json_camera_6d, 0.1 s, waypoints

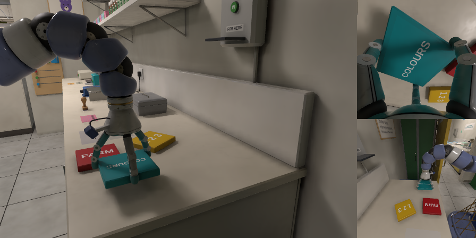R -134 116 608, 2 96 28, -43 -24 87, 141, tips 0 -77 147, 70 38 146, -69 37 146. Camera 339, -2 -96 -29
{"arm": {"position": [-0.134, 0.116, 0.608], "rotation": [-0.901, 0.142, -0.411, -0.434, -0.243, 0.868], "gripper": 0.141, "thumb": [0.000, -0.077, 0.147], "index": [0.070, 0.038, 0.146], "middle": [-0.069, 0.037, 0.146]}}

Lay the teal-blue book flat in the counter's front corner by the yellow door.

{"arm": {"position": [-0.134, 0.118, 0.609], "rotation": [-0.901, 0.142, -0.410, -0.434, -0.243, 0.868], "gripper": 0.126, "thumb": [0.000, -0.046, 0.151], "index": [0.011, 0.014, 0.146], "middle": [-0.010, 0.015, 0.145]}}
